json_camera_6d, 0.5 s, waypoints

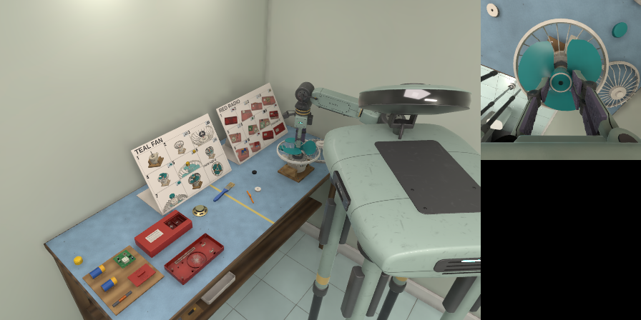R 272 -87 1605, 0 81 59, 28 -56 78, 39. Base. Camera 1043, 0 -81 -58
{"arm": {"position": [0.272, -0.087, 1.605], "rotation": [-0.961, -0.158, 0.225, 0.275, -0.564, 0.779], "gripper": 0.039}, "base": [0.000, 0.000, 0.000]}

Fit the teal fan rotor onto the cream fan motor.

{"arm": {"position": [0.272, -0.077, 1.612], "rotation": [-0.869, -0.292, 0.399, 0.494, -0.509, 0.705], "gripper": 0.031}, "base": [0.000, 0.000, 0.000]}
